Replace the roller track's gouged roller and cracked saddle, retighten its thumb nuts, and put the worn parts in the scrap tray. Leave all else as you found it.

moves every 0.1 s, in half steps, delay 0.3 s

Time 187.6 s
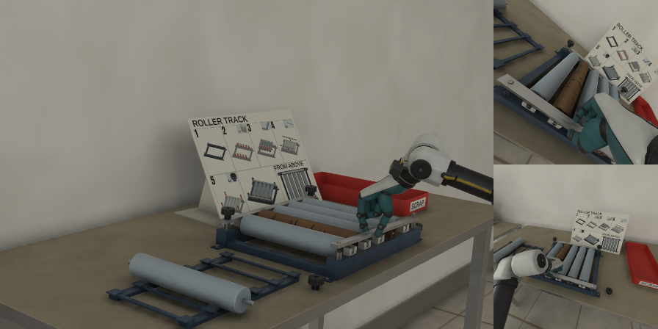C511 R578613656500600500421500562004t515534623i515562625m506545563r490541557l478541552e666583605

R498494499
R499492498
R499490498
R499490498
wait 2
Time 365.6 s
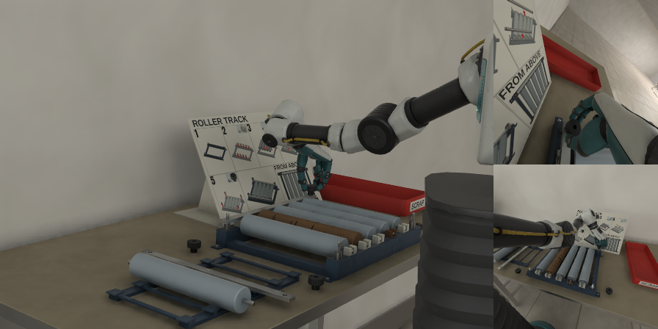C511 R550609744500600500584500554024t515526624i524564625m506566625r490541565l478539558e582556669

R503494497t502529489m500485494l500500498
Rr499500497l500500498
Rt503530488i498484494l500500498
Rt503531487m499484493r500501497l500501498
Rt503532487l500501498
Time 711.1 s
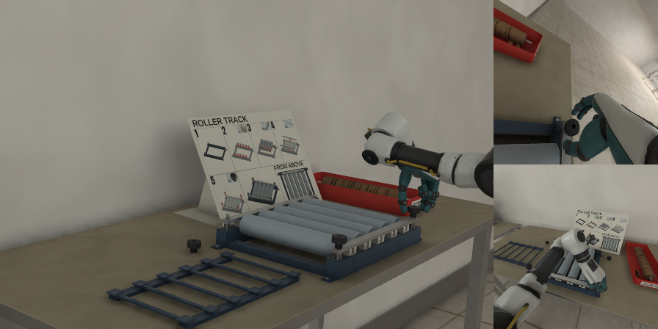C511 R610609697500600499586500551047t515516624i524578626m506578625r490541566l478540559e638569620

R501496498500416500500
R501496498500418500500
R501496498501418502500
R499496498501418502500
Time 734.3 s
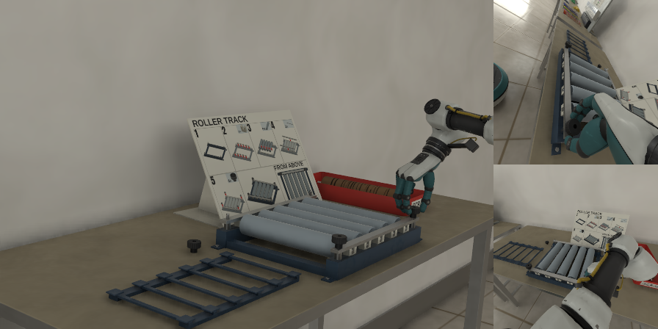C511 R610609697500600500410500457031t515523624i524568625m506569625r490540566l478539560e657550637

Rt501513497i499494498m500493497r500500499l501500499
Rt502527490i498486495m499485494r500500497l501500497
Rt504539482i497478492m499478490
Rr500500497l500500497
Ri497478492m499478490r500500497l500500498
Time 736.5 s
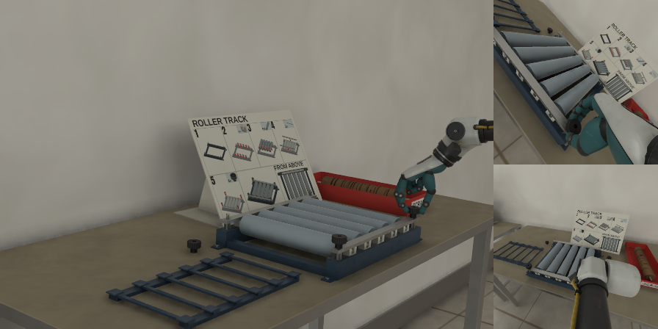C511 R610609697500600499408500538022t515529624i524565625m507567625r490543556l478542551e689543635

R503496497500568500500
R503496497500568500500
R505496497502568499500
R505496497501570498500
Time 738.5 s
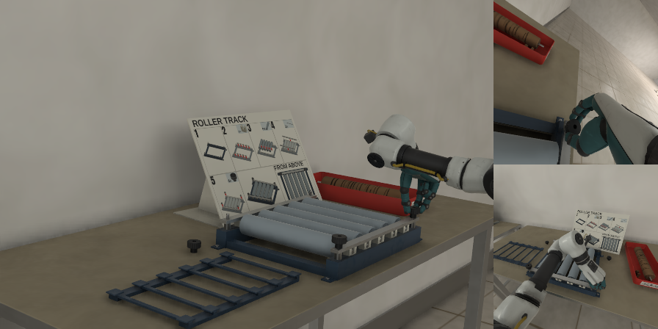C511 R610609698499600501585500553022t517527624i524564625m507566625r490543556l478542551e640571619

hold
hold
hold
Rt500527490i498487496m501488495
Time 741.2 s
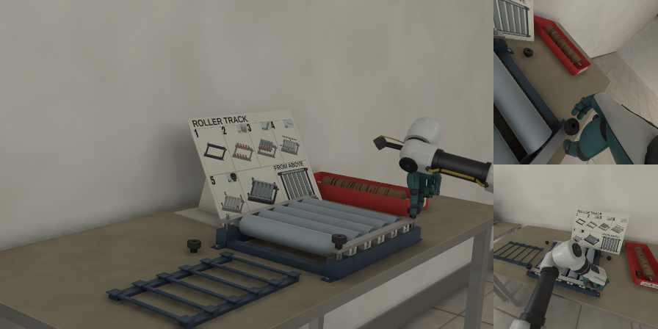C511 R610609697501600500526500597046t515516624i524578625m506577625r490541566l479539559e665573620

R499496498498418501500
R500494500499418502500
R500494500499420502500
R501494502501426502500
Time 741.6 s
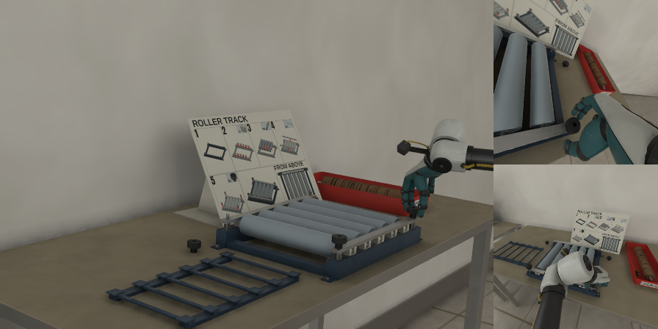C511 R610609697501600500470500596046t515516624i524578625m506577625r490541566l479539559e685561626

R501496502501432502500
R501496502500436500500
R501494502500438500500
R502494499500436500500
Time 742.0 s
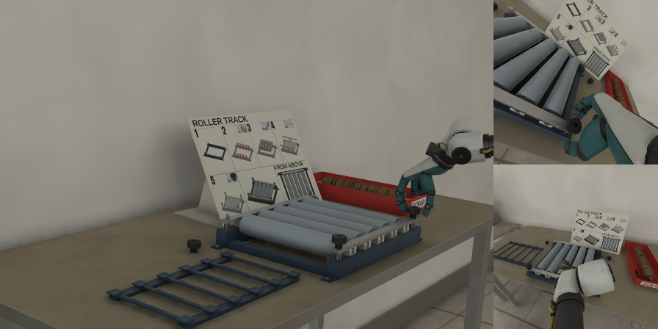C511 R610609696501600500426501567046t515516624i524578625m506577625r490541566l479539559e692545633

R501496498500432500500
R499496498500426500500
R499496496500424500500
R499496496500424500500
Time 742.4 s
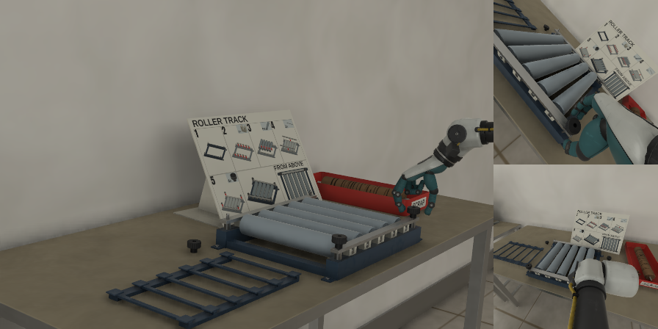C511 R611609697501600500405501532046t515516624i524578625m506577625r490541566l479539559e688543635

R499496496500432500500
R498496494500444500500
R500496492499460498500
R502496493499480498500
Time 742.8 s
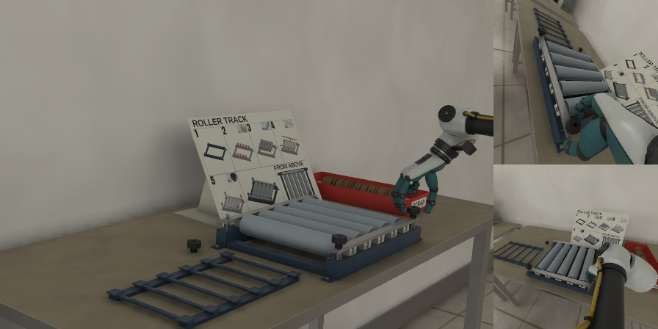C511 R611609698500600500401500484046t515516624i524578625m506577625r490541566l479539559e674550635

hold
hold
hold
Rt500505500i500495500m500495500
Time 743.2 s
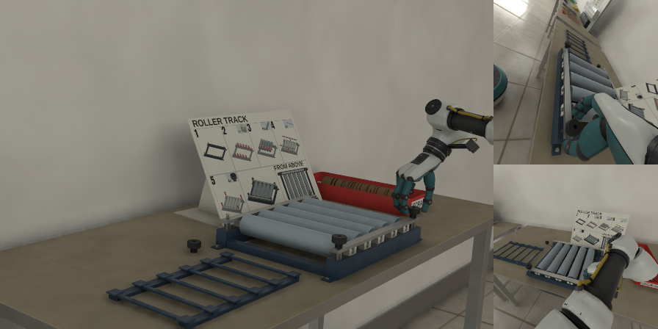C511 R610609697500600500410500457046t515516624i524578625m506577625r490541566l479539559e658550637

hold
Rt500505500i500495500m500495500
Rt500504500i500495500m500495500
Rt500504500i500495500m500495500
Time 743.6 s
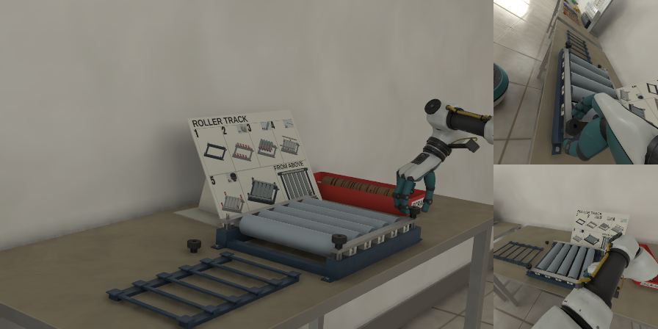C511 R610609697500600500410500457045t515517624i524577625m506576625r490541566l479539559e657550637

Rt500504500i500495500m500495500
Rt500504500i500495500m500495500
Rt500504500i500501500m500501500
Rt500504500i500501500m500501500
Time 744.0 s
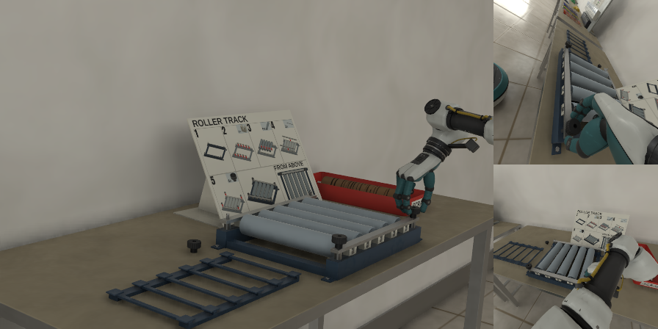C511 R610609697500600500410500457032t515523624i524570625m506569625r490541566l479539559e657550637

Rt501514496i499492498m500492497r500500499l500500499
R500496494t502528490i498483495m499483494r500500497l500500497
Rt504538482i497477492m499477490l501500497
Rr500500497
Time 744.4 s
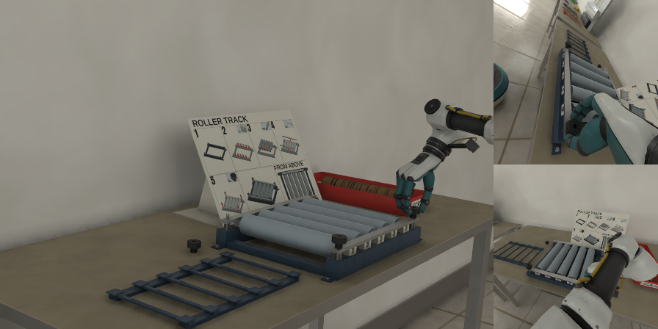C511 R610609697500600500410500457028t515526625i524569626m506569626r490541566l479539559e657550637

Rt504538482r500500497l501501498
Rt503532487i497483495m500482493l501501498
Rt501527490i498485496m500484494r500500497l500500498
Rl500500498
Rr500501497l500500498
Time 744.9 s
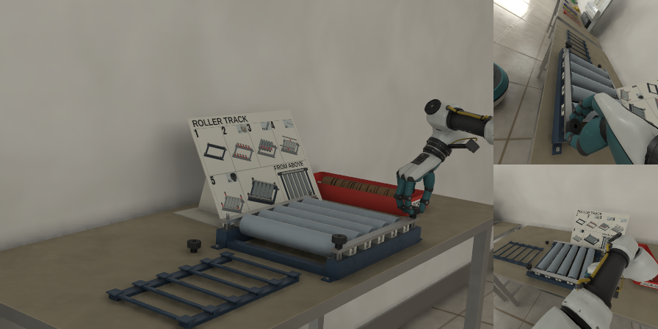C511 R610609697500600500410500457022t516529624i524565625m505567625r490541562l479539556e657550637

R501496496500506500500
R501496496500518500500r500501498l500501498
R503496497502534499500
R503496497502550499500t502532487i497484494m500483493r499501499
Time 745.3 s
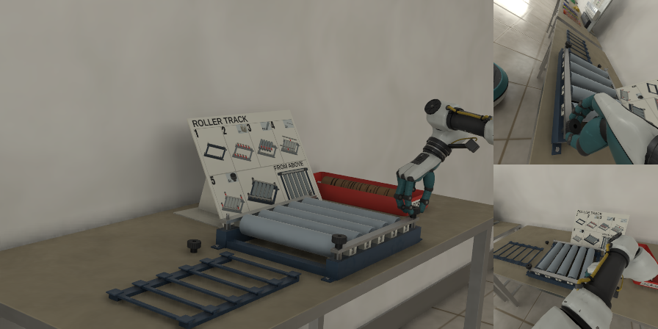C511 R610609697500600500410500457023t516528624i525565626m506567625r490541559l479540553e657550637

R503496497502562499500t503535484i496482493m499480491l500501499
R502496499500566500500t504538482i496480492m499478490r500501499
R502496499501566502500r500501499
R502496499501568502500
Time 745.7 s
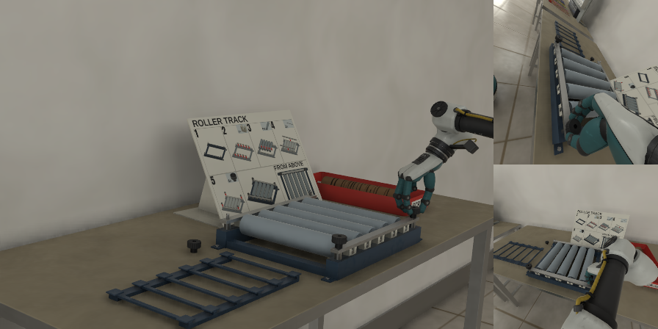C511 R610609697501600500403501475022t516528624i525565625m506567626r490542557l479541551e669551636

R502496499502568499500
R502496499502566499500
R502496499500564500500
R502496499500566500500
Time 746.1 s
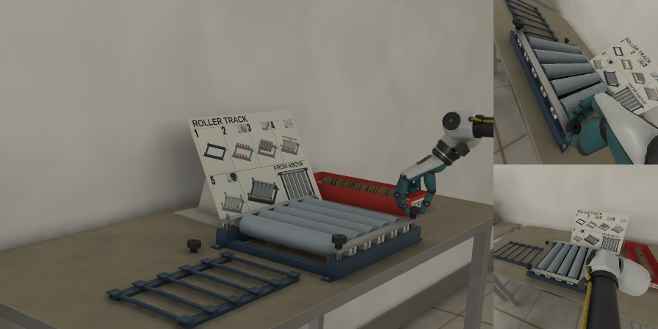C511 R610609697500600500402500518022t516529624i525564625m506567626r490543556l478542551e685546635

R502496499500560500500
R504496499502552499500
R504494499502536499500
hold
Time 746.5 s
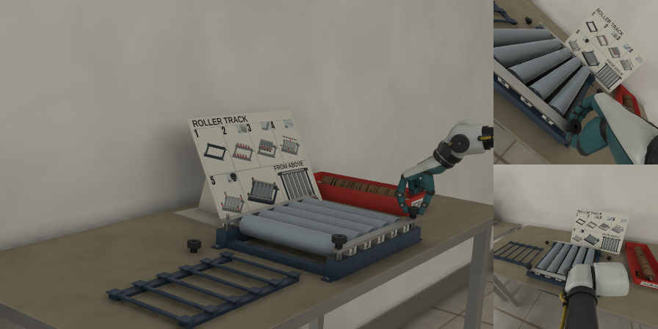C511 R610609697500600499417500556021t516529624i525564625m507567626r490543556l478542551e691543634

hold
hold
R504496499499512498500
R504496499499524498500
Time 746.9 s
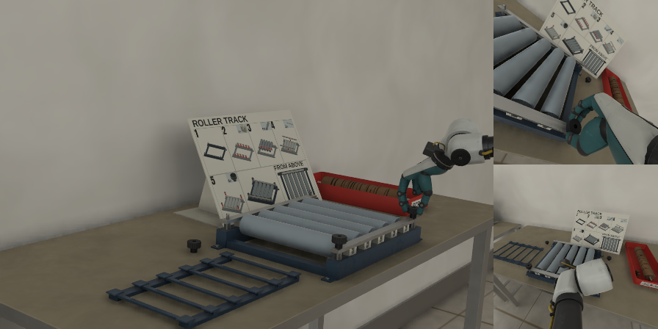C511 R610609697499600500435500576021t516529624i525564625m507567626r490543556l478542551e692547632

R504496499502532499500
R506494498502530499500
R506494498499520498500
hold
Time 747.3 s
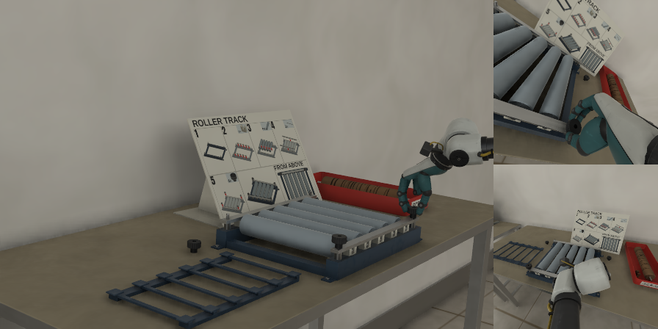C511 R610609697500600499440500580021t516529624i525564625m507567626r490543556l478542551e691549631

hold
R506496498502500499500
hold
hold
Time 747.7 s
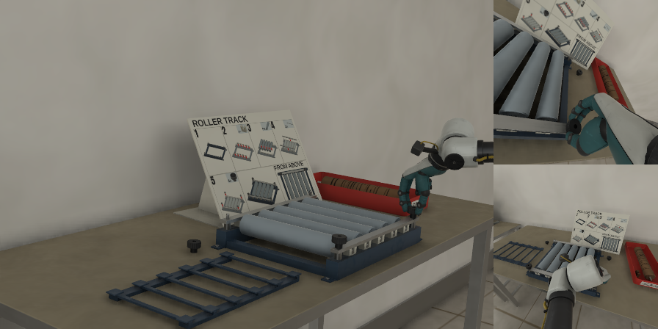C511 R610609697500600499452500588021t516529624i525564625m507567626r490543556l478542551e689553629

hold
R506496498499512498500
R506496498499524498500
R506496498499532498500
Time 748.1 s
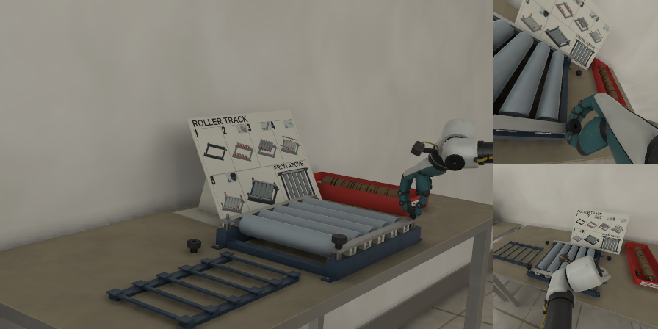C511 R610609697499600500452499588021t516529624i525564625m507567626r490543556l478542551e689554629

R506496498499530498500
R506496498499520498500
hold
hold
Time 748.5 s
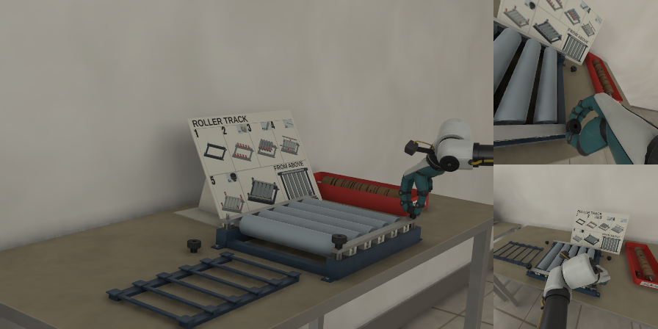C511 R610609697499600500465500594021t517529624i525564625m507567626r490543556l478542551e687558628

hold
R506496498499512498500
R506496498499524498500
R506496498499532498500
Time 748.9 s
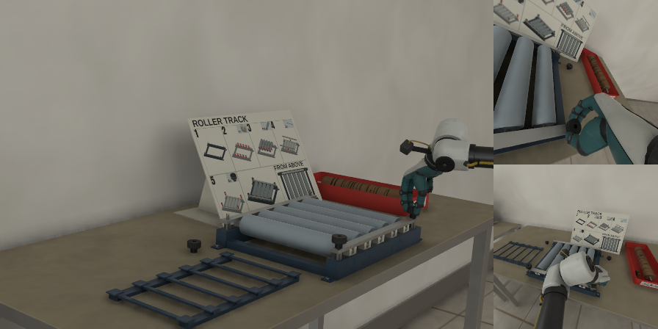C511 R610609697499600500471500596021t517529624i525564625m507567626r490543556l478542551e685561626

R506496498499530498500
R505494497499522498500
hold
hold
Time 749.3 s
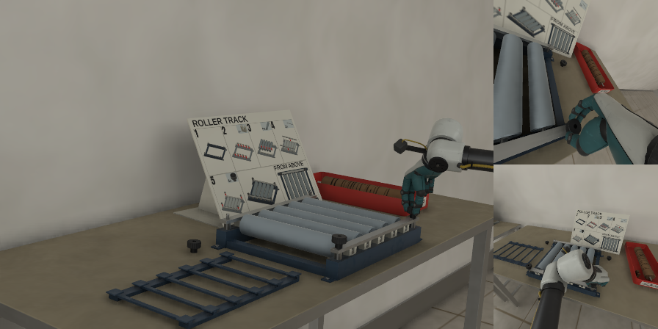C511 R610609697499600500485500599021t517529624i525564625m507567626r490543556l478542551e681564625

hold
R508496498500512500500
R508496498500522500500
R506496498499530498500
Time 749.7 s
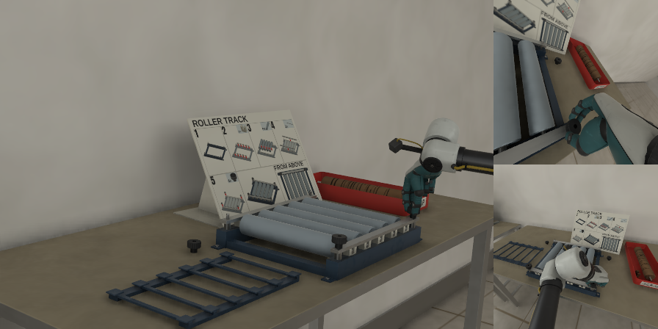C511 R609609697500600500492500600021t517529624i525564625m507567626r490543556l478542551e678567624

R505496497499530498500
R505496497499522498500
hold
hold
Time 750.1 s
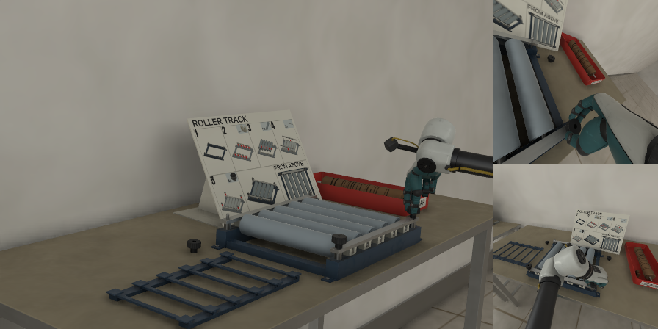C511 R609609697499600500506500600021t517529624i525564625m507567626r490543556l478542551e674569622

hold
R507496496499512498500t501537483m499478489
R507496496499522498500
R505496497499530498500
R505496497499530498500
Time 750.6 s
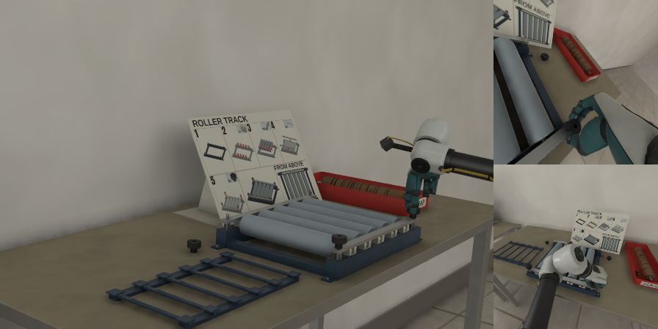C511 R609609697499600500513500599021t517529624i525564625m507567626r490543556l478542551e670571621

R505496497499522498500
hold
hold
hold
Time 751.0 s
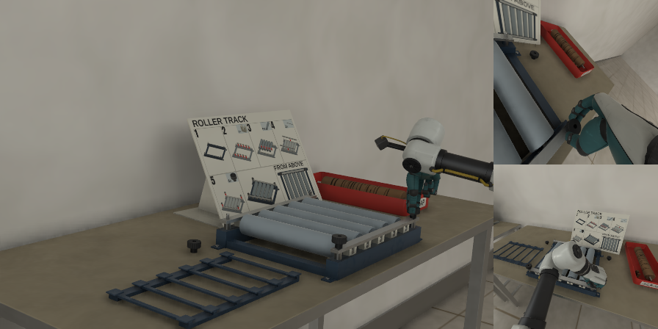C511 R609609697499600500529500596021t517529624i526564625m508567625r490543556l478542551e664573620

R507494496499512498500
R507494496499522498500
R505494497498530499500
R505494495498530499500
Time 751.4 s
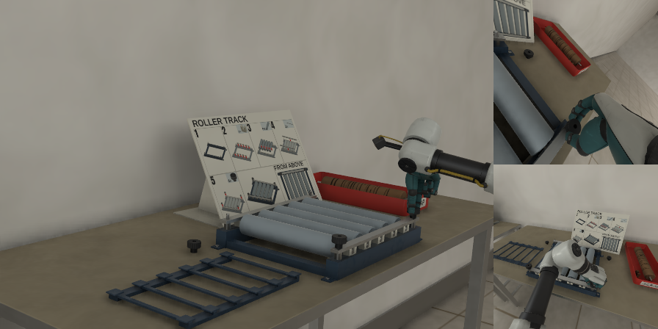C511 R610609697499600501533500594021t517529624i526564625m508567625r490543556l478542551e662574619

R507494494499522498500
hold
hold
hold
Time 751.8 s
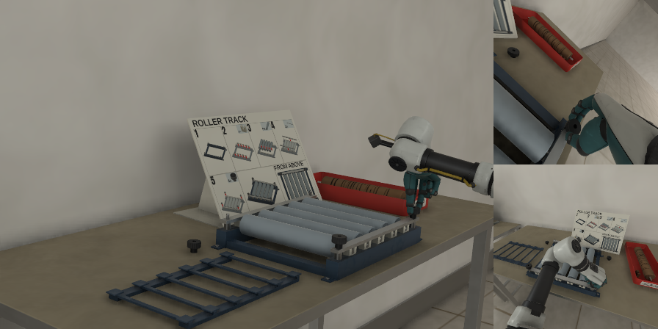C511 R609609697499600500550500587021t517529624i526564625m508567625r490543556l478542551e656574619

R507494494499512498500
R507494494498524499500
R507494494498530499500
R507494494499530498500
R507494494499520498500
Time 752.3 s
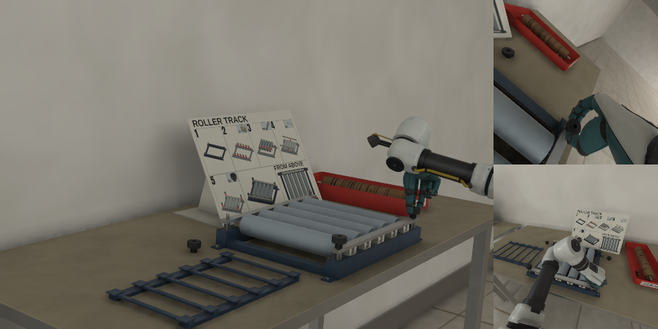C511 R610609697500600501554500584021t517529624i526564625m508567625r490543556l478542551e654574618

hold
hold
R507494494500512500500
R507496494500524500500
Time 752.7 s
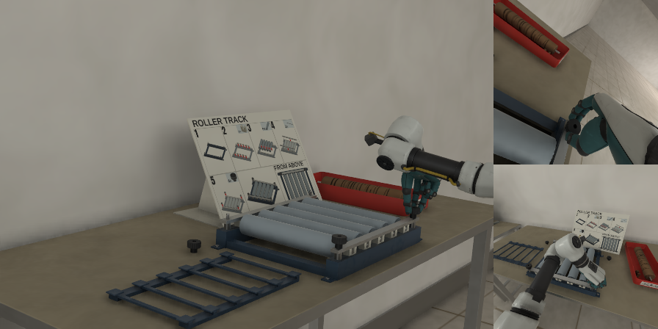C511 R610609697500600501568500574021t517529624i526564625m508567625r490543556l478542551e647573618

R507496494498532499500
R507494494498530499500
R507494494498520499500
hold
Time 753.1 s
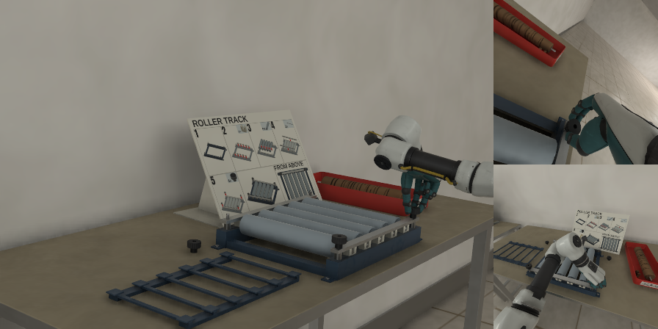C511 R610609697499600501573500568021t517529624i526564625m508567625r490543556l478542551e645573618

R506496492499502498500
hold
hold
hold
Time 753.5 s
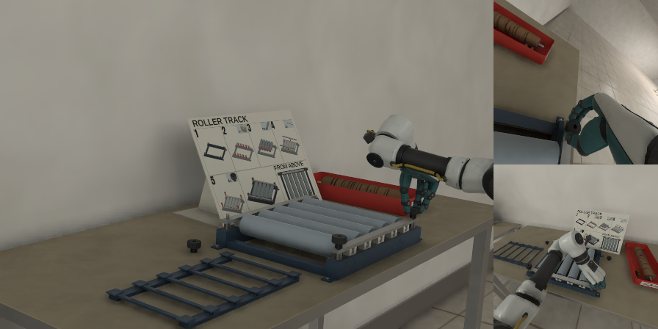C511 R610609698499600500582500557021t517528624i526564625m508567625r490543556l478542551e640570619

R507494494498512499500
R507494494498524499500
R506494492498532499500t503538482
R506494492499530498500
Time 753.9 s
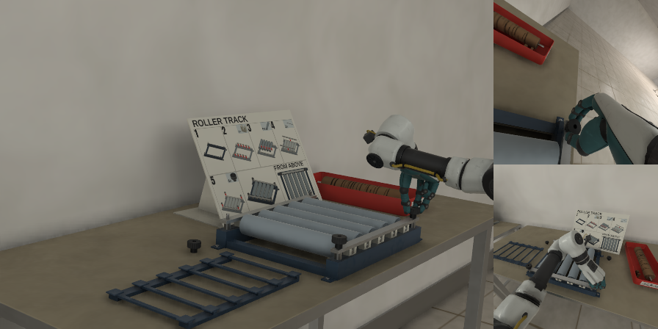C511 R610609698500600501582500557021t517528624i526564625m508567625r490543556l478542551e640571619

R506494492500520500500
R506494492500510500500
hold
hold
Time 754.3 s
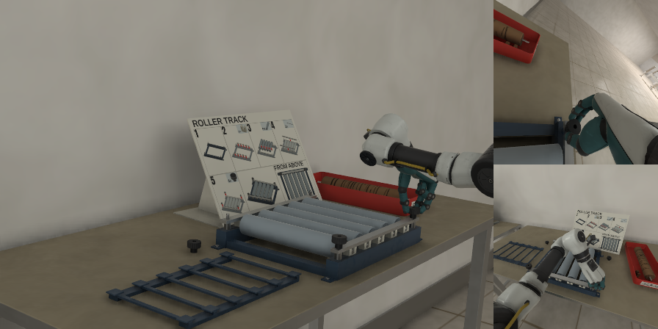C511 R610609698500600501591500541021t517528624i526564625m508567625r490543556l478542551e634567620

R506494492498508499500
R506494492498514499500
R506494492498518499500
R506494492498518499500
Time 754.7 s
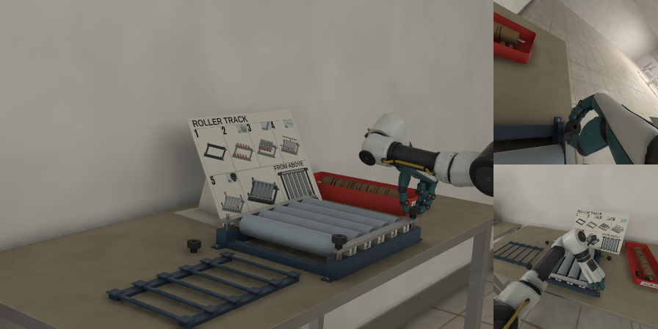C511 R610609698499600501592500539021t517528624i526563625m508566625r490543556l478542551e633566620

hold
hold
hold
Rt502530488i496486495m497483492
